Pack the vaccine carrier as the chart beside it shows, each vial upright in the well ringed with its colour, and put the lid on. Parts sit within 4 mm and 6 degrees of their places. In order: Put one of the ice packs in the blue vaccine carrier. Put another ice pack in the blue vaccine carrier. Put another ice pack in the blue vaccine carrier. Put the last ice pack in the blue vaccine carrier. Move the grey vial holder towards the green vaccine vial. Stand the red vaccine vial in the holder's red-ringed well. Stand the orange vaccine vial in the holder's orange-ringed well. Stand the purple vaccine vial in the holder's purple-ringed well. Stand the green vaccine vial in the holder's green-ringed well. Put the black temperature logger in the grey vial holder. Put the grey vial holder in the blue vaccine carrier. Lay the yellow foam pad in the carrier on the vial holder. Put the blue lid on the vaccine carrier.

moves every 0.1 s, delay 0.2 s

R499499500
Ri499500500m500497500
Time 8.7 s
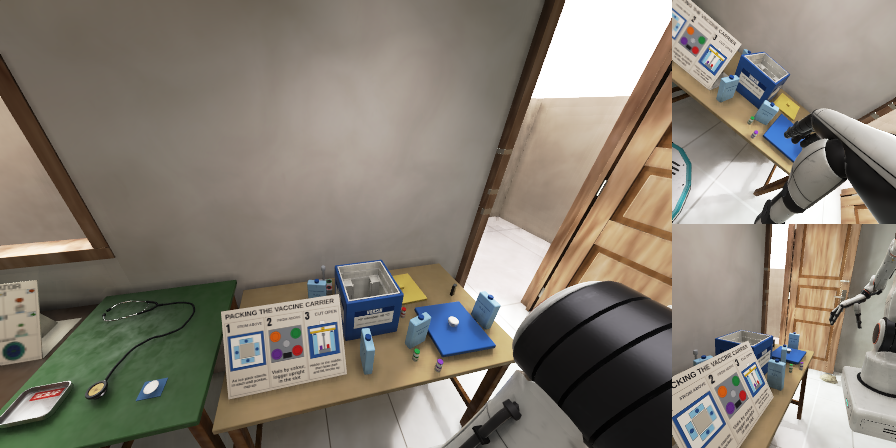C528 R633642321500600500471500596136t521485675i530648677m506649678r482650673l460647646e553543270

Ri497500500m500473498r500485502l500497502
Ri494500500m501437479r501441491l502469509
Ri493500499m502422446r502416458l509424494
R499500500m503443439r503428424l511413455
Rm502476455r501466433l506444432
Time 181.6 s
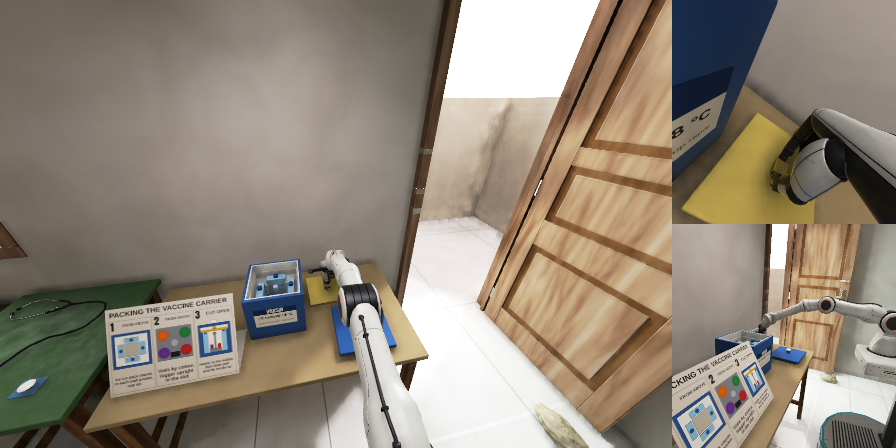C528 R490716478499600500477500597009t521543676i522587678m509562599r486557589l470556580e517616351

R500489500m500500496r500501496l500501497
R501479499
R501467498m500500496r499501496l500501497
R501460498
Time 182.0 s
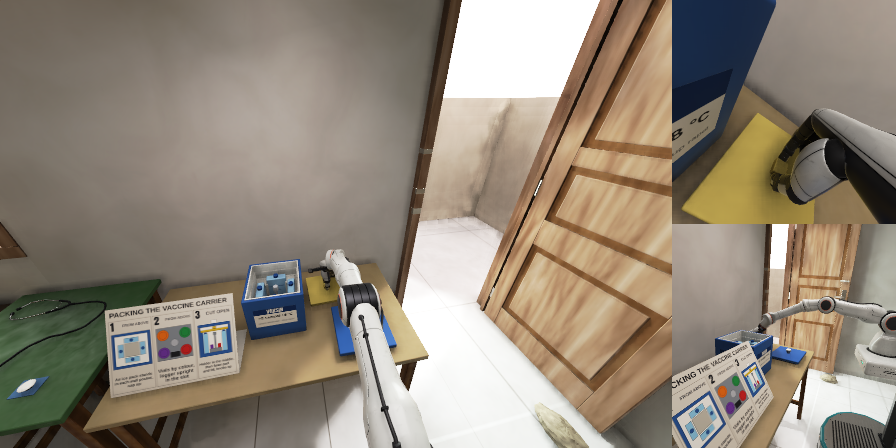C528 R490713478499600500477500597010t521543676i522587678m509562594r486558584l470558576e518613350

R500453499m500501497r499502498l500501498
R500449499
R500447499m500502498r500502499l500501499
R501448499
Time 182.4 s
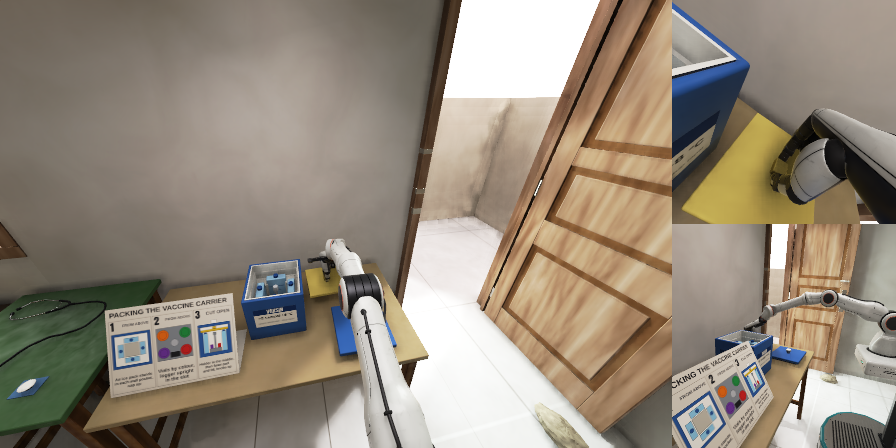C528 R490692478499600501477499597010t521543676i522587678m509563590r486559581l469559573e518601347

R501448499
R500447498
R498449496
R494448495
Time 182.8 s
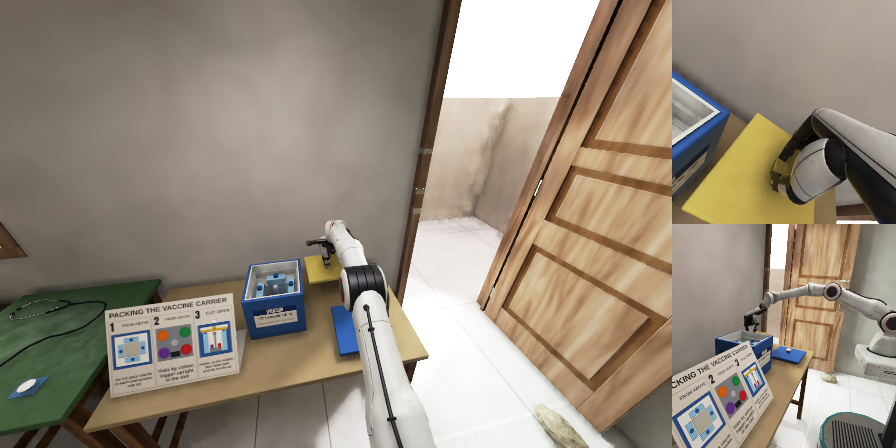C528 R490673478499600501477499597011t521543676i522587678m509564589r486560580l469560572e518594345

R487453489
R478458482
R469470475500501500500
R463480471
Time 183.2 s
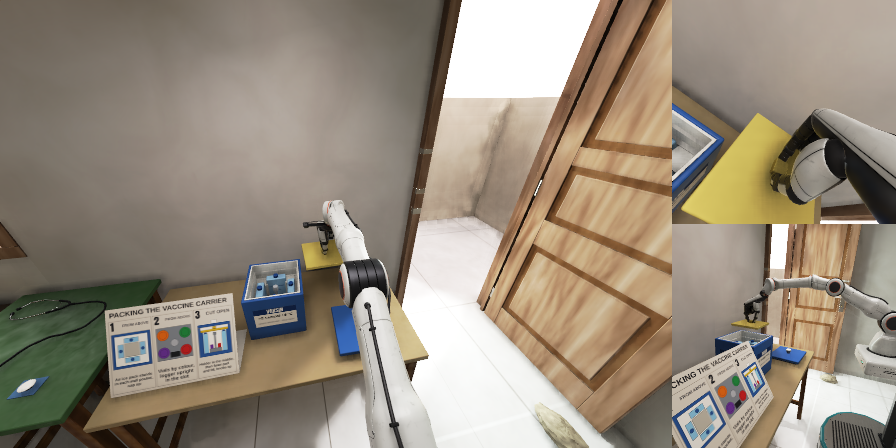C528 R486652475499600501477499597011t521543676i522587678m509564589r486560580l469560572e516586340

R460490469
R460496469499501499500
R459499468
R459499469
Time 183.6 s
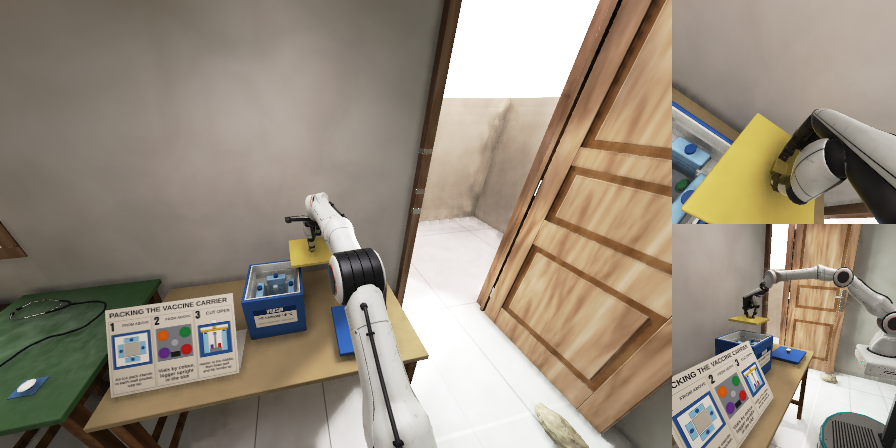C528 R469645463499600501479499598011t521543676i522587678m509564589r486560580l469560572e510573330

R459499468499501500500
R460500469
R460503469
R462507470500500500500
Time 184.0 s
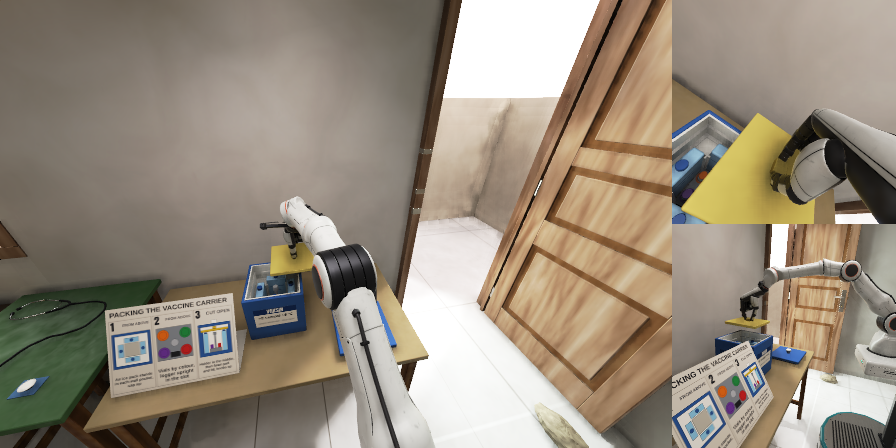C528 R451645449499600500481499598011t521543676i522587678m509564589r486560580l469560572e504568323

R471514476
R481518484
R492519492
R498515498499500501500
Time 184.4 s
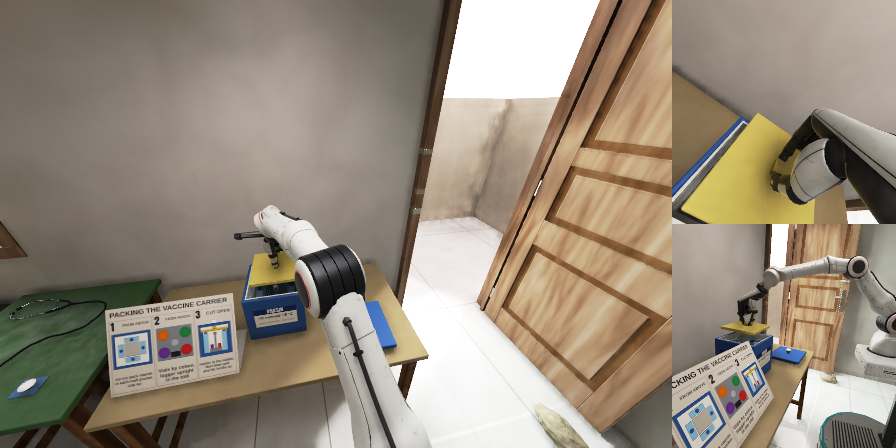C528 R436651438500600501481499598011t521543676i522587678m509564589r486560580l469560572e499566318

R501507500
R502501499
hold
hold
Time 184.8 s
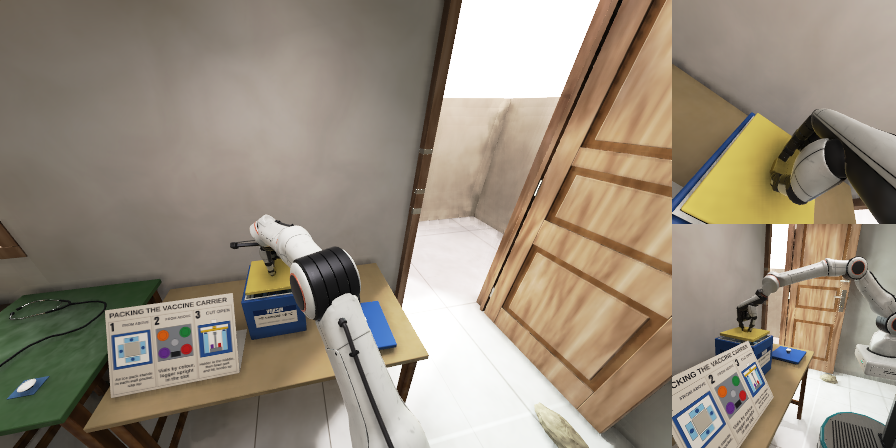C528 R435655437499600500481500598011t521543676i522587678m509564589r486560580l469560572e498567319

hold
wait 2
R502499500
hold
hold
